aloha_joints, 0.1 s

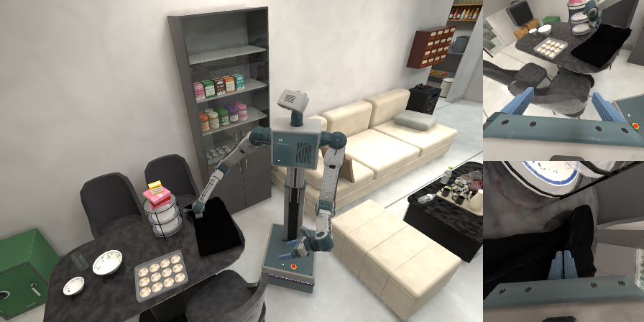R joints -6 45 79 18 -101 49, 307 -677 856, -46 -40 -79, -68 -41 60, 3. L joints 35 -4 78 54 -102 -90, 664 27 1099, 0 -83 -56, -94 19 -29, 110. Torso joints 915. Camera 1448 114 2162, -79 -28 -55, -29 96 -8
[0.616, -0.078, 1.365, 0.937, -1.778, -1.571, 1.00, -0.106, 0.781, 1.376, 0.314, -1.765, 0.861, 0.03, 0.915]

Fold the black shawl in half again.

[0.616, -0.078, 1.364, 0.937, -1.777, -1.572, 1.00, -0.301, 0.978, 1.526, 0.621, -1.629, 1.081, 0.04, 0.915]
